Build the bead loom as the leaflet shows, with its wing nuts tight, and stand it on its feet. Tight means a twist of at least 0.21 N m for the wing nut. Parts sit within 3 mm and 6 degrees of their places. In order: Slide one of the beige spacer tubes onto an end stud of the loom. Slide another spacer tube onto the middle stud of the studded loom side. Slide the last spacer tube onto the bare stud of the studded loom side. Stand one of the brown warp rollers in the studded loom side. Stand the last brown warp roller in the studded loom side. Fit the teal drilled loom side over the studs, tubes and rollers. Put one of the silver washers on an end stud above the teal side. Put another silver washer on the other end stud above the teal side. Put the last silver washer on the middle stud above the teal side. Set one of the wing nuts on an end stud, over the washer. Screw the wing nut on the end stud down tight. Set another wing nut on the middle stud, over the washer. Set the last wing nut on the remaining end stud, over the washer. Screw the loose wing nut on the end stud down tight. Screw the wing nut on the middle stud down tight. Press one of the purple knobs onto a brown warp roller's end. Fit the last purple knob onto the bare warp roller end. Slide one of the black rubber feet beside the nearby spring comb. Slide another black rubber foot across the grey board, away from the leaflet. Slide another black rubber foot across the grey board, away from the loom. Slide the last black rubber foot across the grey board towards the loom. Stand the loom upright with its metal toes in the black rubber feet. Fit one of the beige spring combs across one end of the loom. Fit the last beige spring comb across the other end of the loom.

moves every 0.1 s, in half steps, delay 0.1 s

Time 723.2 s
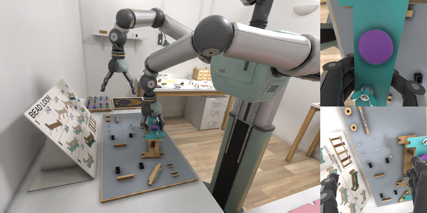C522 R453550434500600499599500513126t500424645i523574647m500574647r477574647e493460495 L501592414516599502402517487019t500518645i523483647m500481646r477481646e536486364

Lm500504500r500504500
Lm500501500r500501500
Lt500494498i500504499m500503499r500503499
L504498499500500502500t500500501i500501500m500502500r500502500
L508498500498500509500t500497499i500502500r500501500
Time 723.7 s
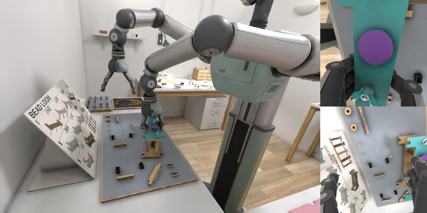C522 R453550434500600499599500513126t500424645i523574647m500574647r477574647e493460495 L501592414516599502402516487012t500514644i523487646m500485646r477485646e536486363

L515494501497500515500t500495498i500503499m500502500r500502500
L515492501498500519500t500501500i500499500m500500501r500500501
L513490501498500519500
L508490498498502519500
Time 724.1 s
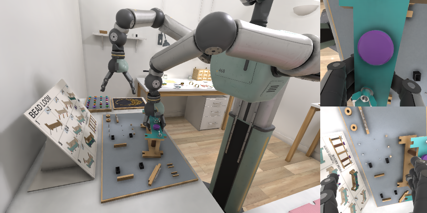C522 R453550434500600499599500513126t500424645i523574647m500574647r477574647e493460495 L502591414507600500401507487009t500513644i523488646m500486646r477486646e536485360

L505492497498502521500
L501494494496502521500e506484489
L498496492496504521500e505484493
hold
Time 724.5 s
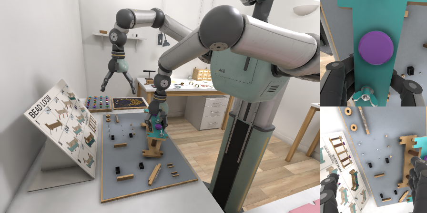C522 R453550435500600499599500513126t500424645i523574647m500574647r477574647e493460495 L502590414493600499401493488014t500517645i523486646m500485647r477485647e537482356

hold
hold
hold
hold
